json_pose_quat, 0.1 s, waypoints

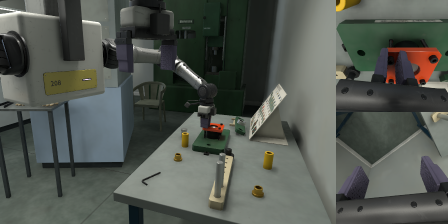R 504 -126 1258, 0 0 -100, 30 96 0, 94. L 363 550 922, 0 -1 -100, -1 100 -1, 17. Base. Camera 791 -516 1288, -50 82 -26, 85 52 1
{"right": {"position": [0.504, -0.126, 1.258], "rotation": [0.001, 0.150, 0.989, -0.001], "gripper": 0.094}, "left": {"position": [0.363, 0.550, 0.922], "rotation": [0.001, 0.004, -1.000, 0.003], "gripper": 0.017}, "base": [0.000, 0.000, 0.000]}

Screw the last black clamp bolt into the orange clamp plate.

{"right": {"position": [0.503, -0.125, 1.258], "rotation": [0.001, 0.150, 0.989, 0.000]}, "left": {"position": [0.350, 0.543, 0.922], "rotation": [0.002, 0.009, -1.000, 0.000], "gripper": 0.016}, "base": [0.000, 0.000, 0.001]}
